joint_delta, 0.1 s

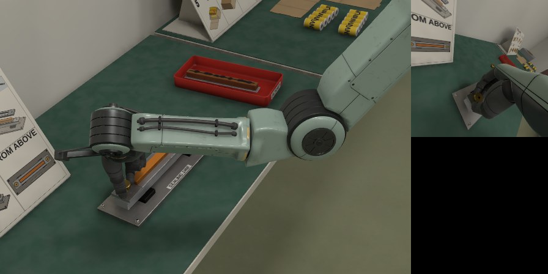R joints -53 32 68 -38 -101 88, 539 404 924, 0 0 -100, 75 -67 0, 20, tips 20 36 148, 31 75 150, 8 76 149, -13 52 68. Torso joints 740. Camera -263 871 1737, 60 -52 -61, -68 -74 -4

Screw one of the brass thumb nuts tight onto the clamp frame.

R500500500500499500485t500508498i499495499m500496499r500500499
